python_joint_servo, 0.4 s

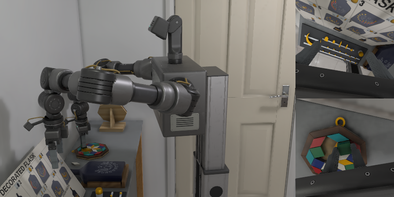R joints 87 41 -110 98 -68 -6 132, 507 -317 44, 0 -1 -100, 25 -97 1, 28. L joints 114 37 -108 100 -83 18 151, 532 292 270, 0 0 -100, 0 -100 0, 110. Torso joints 813. Base. Camera 309 1408 814, -9 -95 -29, -99 10 -3
right.servo_j([1.510, 0.714, -1.921, 1.704, -1.192, -0.102, 2.297])
right.gripper.move(0.028)
left.servo_j([1.989, 0.645, -1.892, 1.750, -1.451, 0.315, 2.641])
left.gripper.move(0.110)
torso.move(0.813)
base.move(0.000, 0.000, 0.000)

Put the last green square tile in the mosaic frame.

right.servo_j([1.500, 0.713, -1.923, 1.696, -1.184, -0.108, 2.291])
right.gripper.move(0.024)
